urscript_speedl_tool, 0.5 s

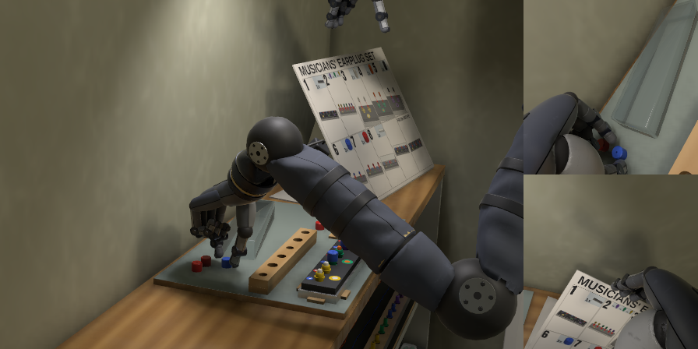R 174 102 1406, 0 100 0, -74 0 68, 96, tips 15 -12 123, 21 106 124, 4 106 125, -13 107 122, -28 104 102. L -41 415 1066, -3 100 4, 65 5 -76, 11, tips 15 -29 124, 15 -66 126, 6 -43 74, -10 -40 66, -21 -39 59. Camera 446, 1 27 96, 100 -3 0

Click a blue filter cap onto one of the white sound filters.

speedl(in_tool([0.000, 0.000, 0.000, 0.00, 0.00, 0.00]), a=5) # right
rq_move(0) # right
set_thumb([0.000, 0.000, 0.000]) # right
set_index([0.000, 0.000, 0.000]) # right
set_middle([0.000, 0.000, 0.000]) # right
set_ring([0.000, 0.000, 0.000]) # right
set_little([0.000, 0.000, 0.000]) # right
speedl(in_tool([0.000, 0.000, 0.007, 0.00, 0.00, 0.00]), a=5) # left
rq_move(226) # left
set_thumb([0.000, 0.000, 0.000]) # left
set_index([0.000, 0.000, 0.000]) # left
set_middle([0.000, 0.000, 0.000]) # left
set_ring([0.000, 0.000, 0.000]) # left
set_little([0.000, 0.000, 0.000]) # left
